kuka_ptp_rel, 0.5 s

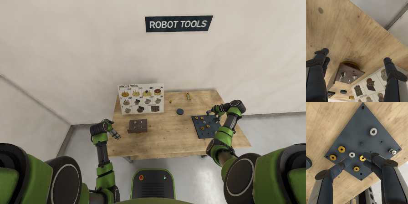R joints 39 26 74 41 -98 97, 548 -507 110, 0 1 -100, -64 -77 0, 29, tips 0 -24 146, 12 22 147, -12 22 147. L joints 20 -13 119 5 -63 -165, 447 305 98, 13 -22 -97, 86 50 0, 126, tips 0 75 145, 12 -74 147, -12 -74 147. Torso joints 710. Base. Head 0 52. Camera 109 -1 889, 62 0 -79, 0 -100 0

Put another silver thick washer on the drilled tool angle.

R: PTP_REL {A1 3.72, A2 9.79, A3 -22.65, A4 -0.63, A5 7.47, A6 -10.84}
R: GRIP(29.0)
